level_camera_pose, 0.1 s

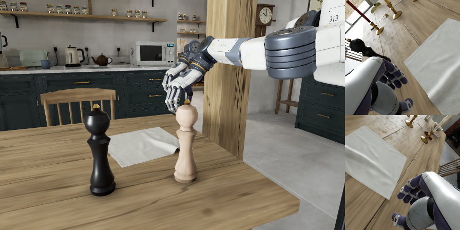R 14 193 1096, 0 100 -1, -86 0 -51, 28, tips 15 25 124, 21 68 125, 4 68 125, -12 70 122, -27 72 109. L 25 198 786, 0 100 0, 93 0 38, 29, tips 15 -24 124, 21 -69 125, 4 -69 125, -12 -70 122, -28 -72 109. Base. Camera 365, 0 27 96, 100 0 0
R504548524500600499414500449028t500500500i500500500m500500500r500500500l500500500 L506549446500600500593500538029t500500500i500500500m500500500r500500500l500500500 B500500500

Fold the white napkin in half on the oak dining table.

R493557519500600499413500451030i501500500m500501500r500499500 L509557450500600500591500542028t500499500i500501500
